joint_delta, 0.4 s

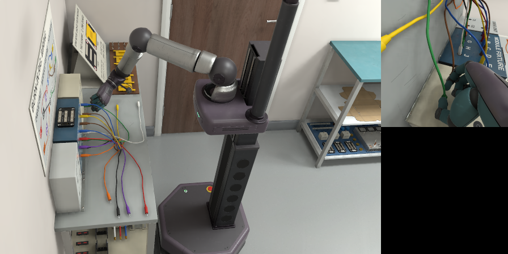R joints 28 83 -25 71 -78 -82 -36, 598 -241 56, 83 1 -55, -1 100 0, 6, tips 18 32 107, 18 62 108, 7 43 72, -10 40 63, -22 40 56. Torso joints 858. Base. Camera 494 1208 1295, -20 -70 -68, -98 17 11

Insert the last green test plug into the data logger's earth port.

R511505512510517488458501t499500500i500500500m500500502r500500503l501500503 B500500500
